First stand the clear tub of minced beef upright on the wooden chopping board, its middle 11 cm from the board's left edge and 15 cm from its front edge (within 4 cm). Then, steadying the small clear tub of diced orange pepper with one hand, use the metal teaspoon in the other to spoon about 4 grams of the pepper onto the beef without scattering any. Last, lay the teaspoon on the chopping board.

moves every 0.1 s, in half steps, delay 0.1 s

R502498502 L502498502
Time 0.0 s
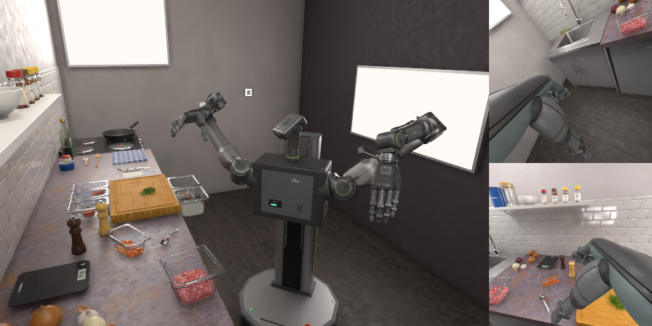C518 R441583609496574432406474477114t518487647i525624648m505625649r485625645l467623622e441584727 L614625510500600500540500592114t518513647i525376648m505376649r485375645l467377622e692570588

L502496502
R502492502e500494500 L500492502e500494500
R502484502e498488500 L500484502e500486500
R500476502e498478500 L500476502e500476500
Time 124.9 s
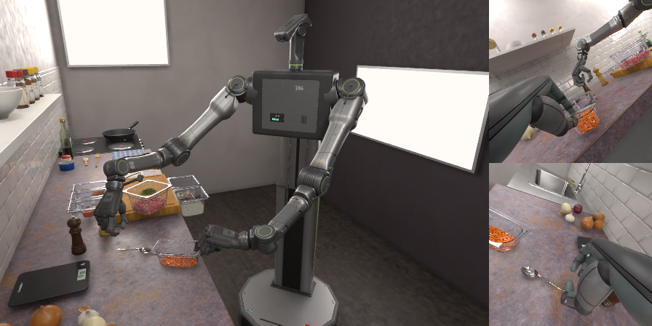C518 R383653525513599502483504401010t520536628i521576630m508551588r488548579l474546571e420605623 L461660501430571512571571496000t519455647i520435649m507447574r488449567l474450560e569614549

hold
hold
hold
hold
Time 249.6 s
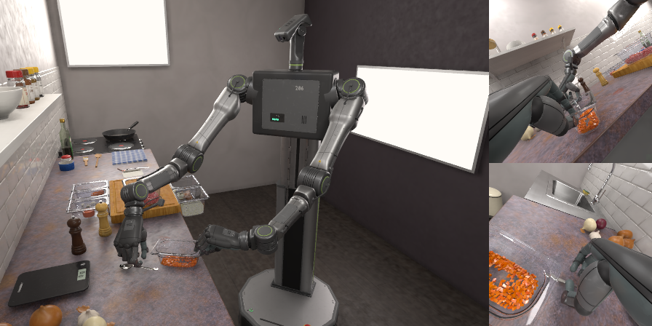C518 R411670496514599498493499400009t521537628i521575630m508551588r488548579l475547571e440606598 L461660501430571512571571496000t519455648i520435649m507447574r488449567l474450560e569614550

hold
hold
R504500503
R504504503
R504508503
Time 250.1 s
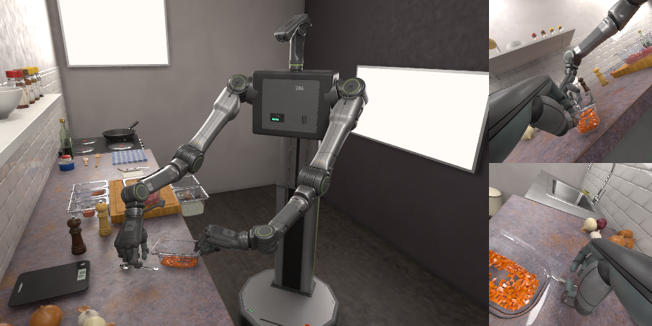C518 R411670496514599498493499400009t521537628i521575630m508551588r488548579l475547571e440606598 L461660501430571512571571496000t519455648i520435649m507447574r488449567l474450560e569614550

R503510505
R503510505502500502500
R503510505
R505510505
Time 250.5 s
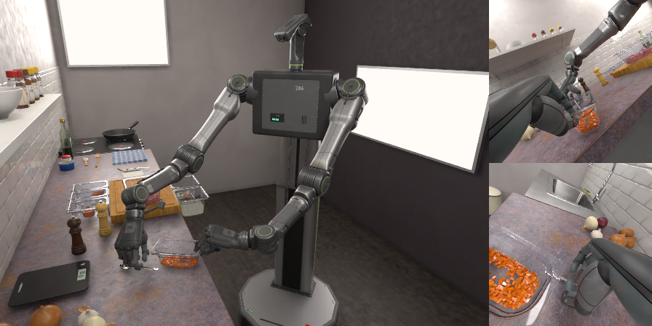C518 R411672496514599499493500400009t521537628i521575630m508551588r488548579l475547571e441606598 L461660501430571512571571496000t519455648i520435649m507447574r488449567l474450560e569614550

R505510505
R506510503
R504510503
R504508503
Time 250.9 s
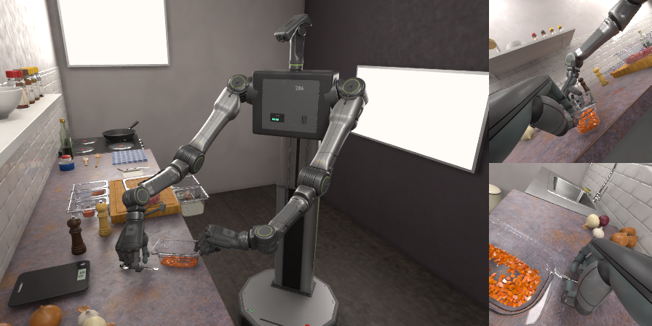C518 R411675497513599499493500400009t521537628i521575630m508551588r488548579l475547571e441606598 L461660501430571512571571496000t519455648i520435649m507447574r488449567l474450560e569614550

R502508502
R504506503
R504506503
R504504503
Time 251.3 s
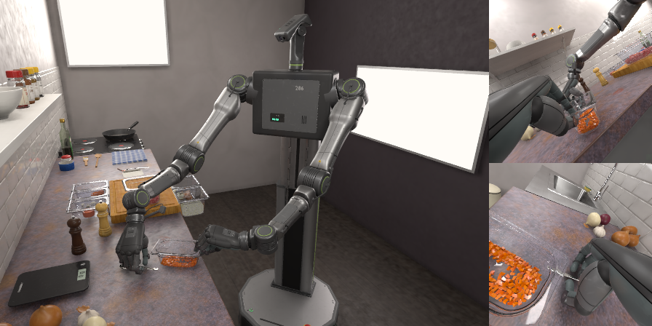C518 R411677496513599499493500400009t521537628i521575630m508551588r488548579l475547571e442606597 L461660501430571512571571496000t519455648i520435649m507447574r488449567l474450560e569614550

R504504503
R504504503
R504496503i499500500
hold
